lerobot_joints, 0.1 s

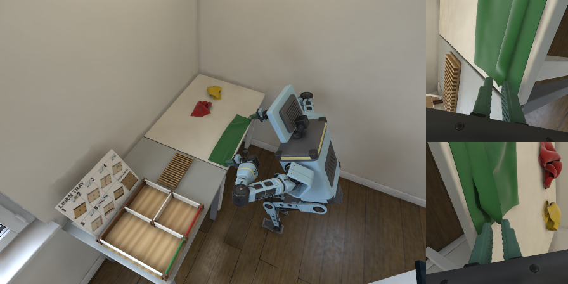R joints 109 80 -87 137 28 -59 -17, 526 -326 836, 81 3 -59, 59 2 81, 15. L joints 129 51 -109 141 -155 86 11, 510 198 837, 81 3 -58, -58 -2 -81, 15. Torso joints 283. Base. Camera 229 1110 2191, 26 -59 -77, -89 -45 4
{"right_j1.pos": 109.2, "right_j2.pos": 79.7, "right_j3.pos": -86.6, "right_j4.pos": 137.1, "right_j5.pos": 28.1, "right_j6.pos": -59.2, "right_j7.pos": -16.6, "right_grip.pos": 13, "left_j1.pos": 129.0, "left_j2.pos": 50.8, "left_j3.pos": -108.7, "left_j4.pos": 141.1, "left_j5.pos": -154.8, "left_j6.pos": 85.7, "left_j7.pos": 11.4, "left_grip.pos": 13, "t1.pos": 283.3, "forward.pos": 0.0, "left.pos": 0.0, "turn_left.pos": 0.0}

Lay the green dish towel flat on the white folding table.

{"right_j1.pos": 113.1, "right_j2.pos": 80.0, "right_j3.pos": -84.4, "right_j4.pos": 137.1, "right_j5.pos": 40.5, "right_j6.pos": -62.8, "right_j7.pos": -22.9, "right_grip.pos": 13, "left_j1.pos": 132.4, "left_j2.pos": 51.8, "left_j3.pos": -105.5, "left_j4.pos": 141.3, "left_j5.pos": -143.6, "left_j6.pos": 84.8, "left_j7.pos": 8.1, "left_grip.pos": 13, "t1.pos": 283.3, "forward.pos": 0.0, "left.pos": 0.0, "turn_left.pos": 0.0}
